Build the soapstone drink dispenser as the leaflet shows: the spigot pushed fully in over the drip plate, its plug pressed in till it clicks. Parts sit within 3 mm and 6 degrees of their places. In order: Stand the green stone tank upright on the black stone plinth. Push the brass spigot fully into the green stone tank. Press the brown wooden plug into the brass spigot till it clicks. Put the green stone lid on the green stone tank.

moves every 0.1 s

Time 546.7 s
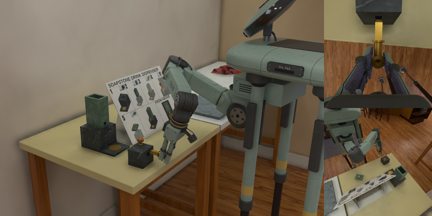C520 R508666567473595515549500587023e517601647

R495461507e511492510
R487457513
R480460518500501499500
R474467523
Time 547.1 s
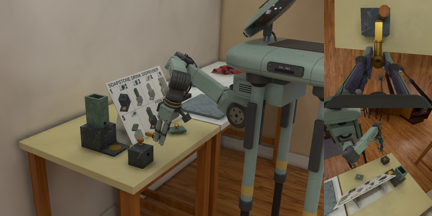C520 R503650572474595515550500587023e523598653

R469472527
R465480529
R463489529
R462498530500500500500
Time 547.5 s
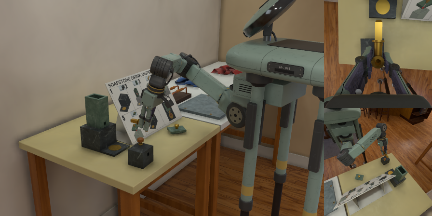C520 R486640586475596514550500587023e528600660

R464506531
R464513530500501501500
R463518529
R465522526
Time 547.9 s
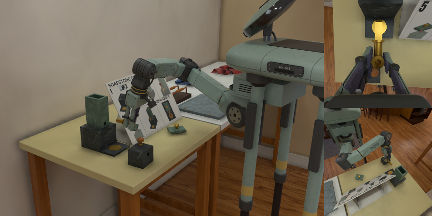C520 R471646597476596514551500586023e530606666

R468521523
R475516518500500500500e497515503
R483511511
R492506504
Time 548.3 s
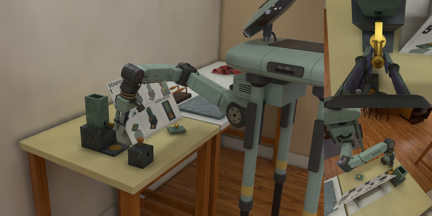C520 R460653606476596514551500586023e529613667

R498501501
hold
hold
R496500501500500501500
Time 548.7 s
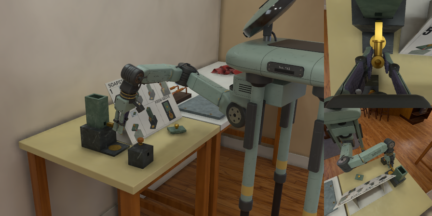C520 R459653606475596514551500586023e529613667

R493500503
R493501504
R494500504
R494500503500500501500
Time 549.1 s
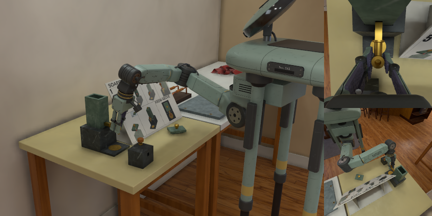C520 R456654608475596514551501586023e529613667

R495500503
R497499502
R499499501
hold
hold
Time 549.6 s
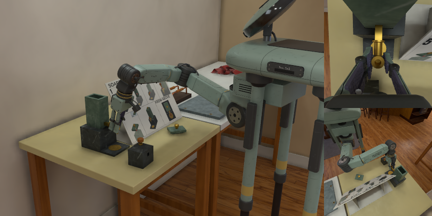C520 R455654608474596514551501586023e529613667

R497500502
R493499503
R491499504
R490499505
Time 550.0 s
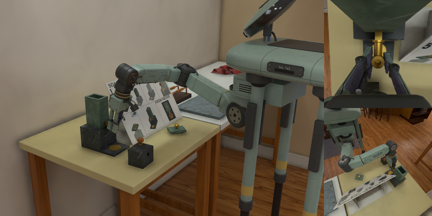C520 R453654609475596514551501586023e528613666

R491499505
R493500504
R495500503
R496500502
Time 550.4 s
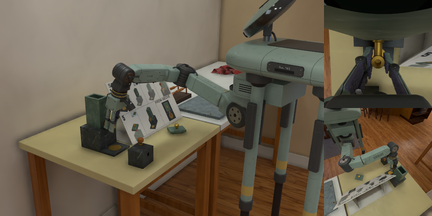C520 R449654612475596514551501586023e527613666

hold
hold
hold
R499500501500500500521
hold
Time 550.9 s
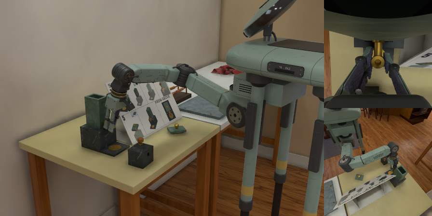C520 R449654612475596514551501586023e527613666

hold
hold
hold
hold
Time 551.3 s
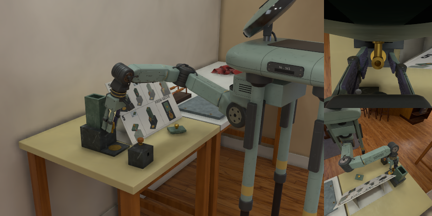C520 R449654612475596514551501586044e527613666

hold
hold
R505495497499500499500
R511488493498500497506
R518483487498500496500
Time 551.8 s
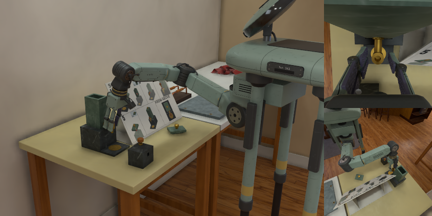C520 R450652611476596513551501586044e527612666

R524481482497500494500
R530482477496500493500e505479496
R533486475496501493500e506478496
R536489474496501492500
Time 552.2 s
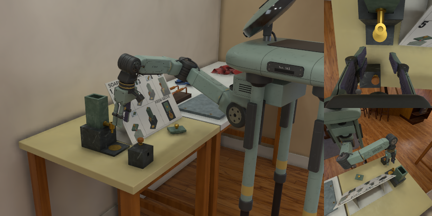C520 R464643601485599508551501586050e529605664

R536495474495500492500
R533503474495500493500
R530509476496501493500
R520513483497501494500
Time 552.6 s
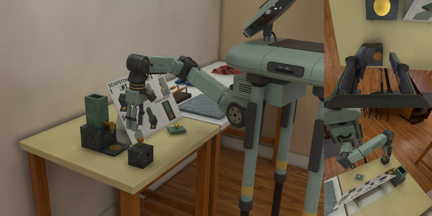C520 R479644591496600502552501585050e529605663

R510515492498500496500
R504510498
R501504500499500499500
hold
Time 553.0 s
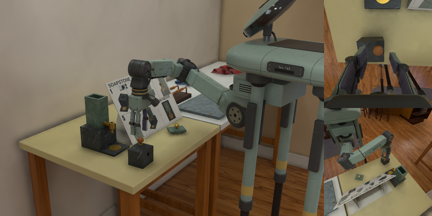C520 R481648588499600500552500585050e528607664

hold
R500505500
R500510500
R500517500500500499500
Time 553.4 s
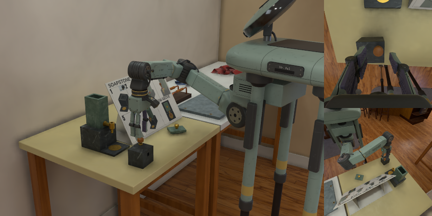C520 R481650588499600500552501585050e528608664

R500521500
R500519499
R500513500
R500507500
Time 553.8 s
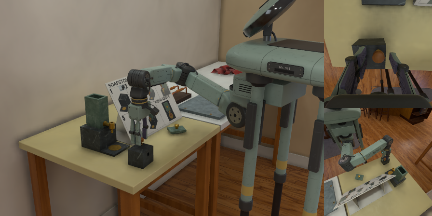C520 R481658588500600500552500585050e527612665

hold
hold
R500500500500500500464
hold
hold
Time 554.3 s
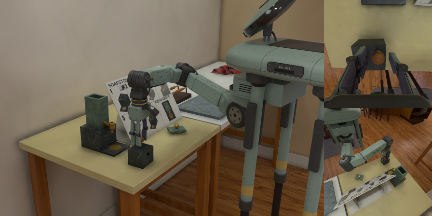C520 R481659588500600500552500585045e527612665

hold
hold
hold
hold
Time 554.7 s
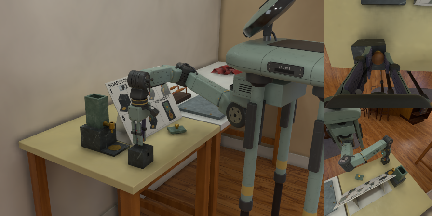C520 R481659588500600500552500585024e527612665

hold
hold
hold
hold
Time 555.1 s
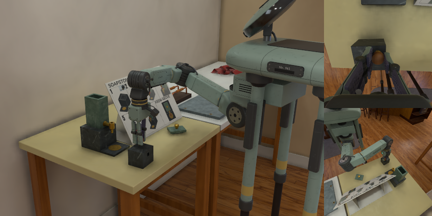C520 R481659588500600500552500585023e527612665

hold
R500493500
R500486500
R500483500
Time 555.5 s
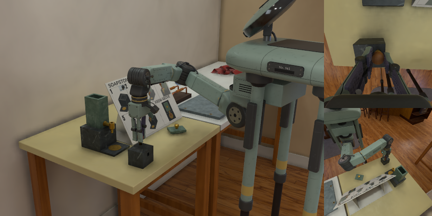C520 R481655588500600500552500585023e527611665

R500485500
R500490500
hold
hold
hold
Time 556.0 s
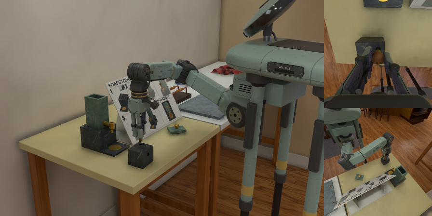C520 R481651588500600500552500585023e527609664

R492495503
R483488507
R474481514500500501500
R467477522501500502500
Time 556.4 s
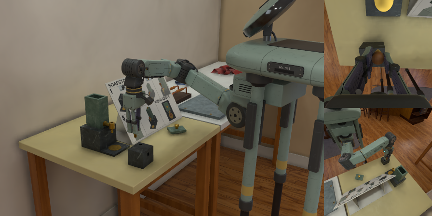C520 R474646592500600500552500585023e526607662

R465476527
R464478529501500502500
R463482530
R465488529501500502500
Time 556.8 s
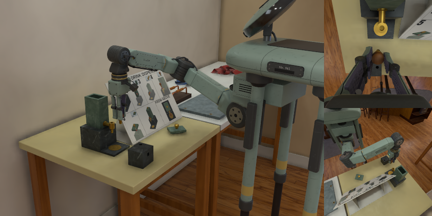C520 R458637604499600500552501585023e525604659

R473497522
R482504515502500502500
R491505507
hold
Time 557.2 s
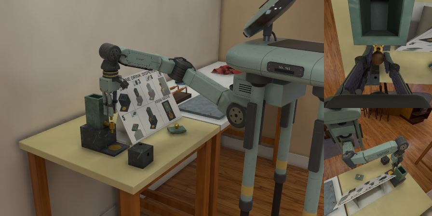C520 R450637611497600502552500585023e523604657

hold
hold
R501503500499500500500
R501507500499500499500
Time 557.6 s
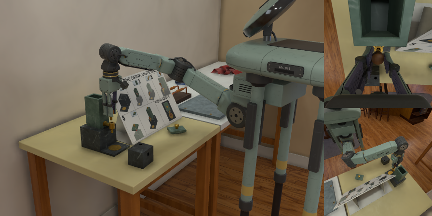C520 R450637611496600502552501585023e523605658

R501509500
R500508500
R500507500
R500506500
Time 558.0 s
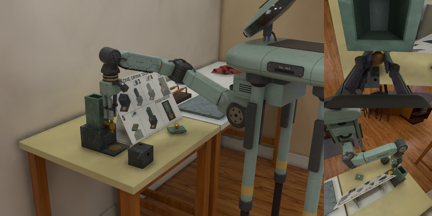C520 R450640611497600501552500585023e523607659

R500504500
hold
hold
R500503500
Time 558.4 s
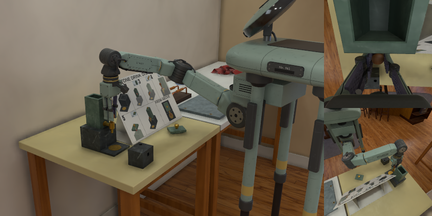C520 R450642611497600501552500585023e523607659

R500505500
R500505500
R500505500
R500505500
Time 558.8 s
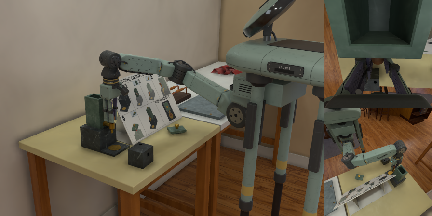C520 R450644611497600501552500585023e523608659

R500505500
hold
R500504500
R500502500
R500500500
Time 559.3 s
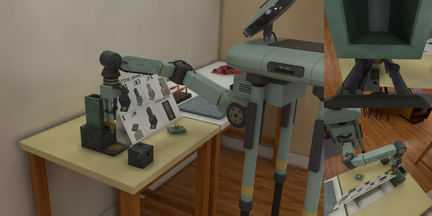C520 R450644611497600501552500585023e523608660

R500498500
R500497501
hold
hold
